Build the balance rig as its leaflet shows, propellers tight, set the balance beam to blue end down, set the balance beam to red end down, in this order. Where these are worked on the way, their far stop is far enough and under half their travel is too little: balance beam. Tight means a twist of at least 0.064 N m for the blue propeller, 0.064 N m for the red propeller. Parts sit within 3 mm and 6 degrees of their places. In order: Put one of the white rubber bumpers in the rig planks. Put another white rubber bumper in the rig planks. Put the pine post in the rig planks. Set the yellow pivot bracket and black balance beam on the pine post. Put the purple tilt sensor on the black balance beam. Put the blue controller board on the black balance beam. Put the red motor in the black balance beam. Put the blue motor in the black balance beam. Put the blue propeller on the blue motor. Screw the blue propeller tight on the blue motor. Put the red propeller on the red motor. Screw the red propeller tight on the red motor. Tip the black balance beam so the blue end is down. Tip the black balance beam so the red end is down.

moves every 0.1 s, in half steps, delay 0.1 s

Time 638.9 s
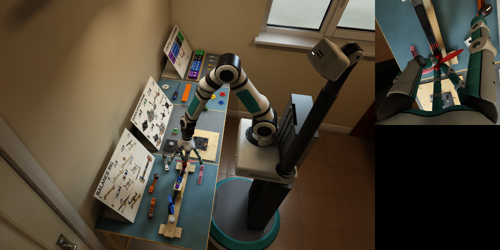C549 R500815457494594467480531593010t500488647i594469643m507510647r492511647l411471645e544663470

R503498501505422527500
R501498502505422527500t500511494r505491494
R501500502506422529500
R503500501506420529500
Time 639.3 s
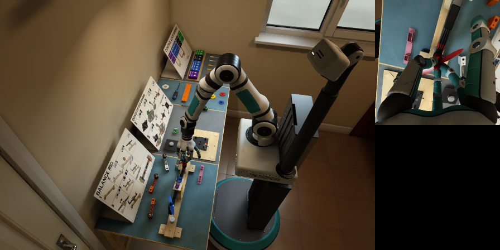C549 R500815457494594467426518565010t500488647i594469643m507510647r492511646l411471645e544663470

R503498501505420527500
R503498501505422527500
R503500501506422529500
R503498501506422529500
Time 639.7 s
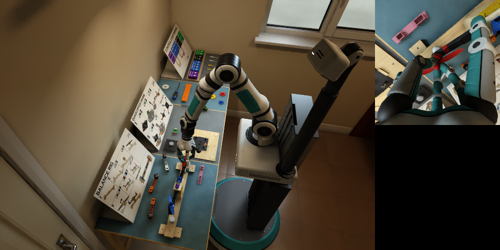C549 R500815457494594467401497510010t500488647i594469643m507510647r492511646l411471645e544663470

R503498501505422527500
R503498501505422527500
R503500501506422529500
R503498501506420529500
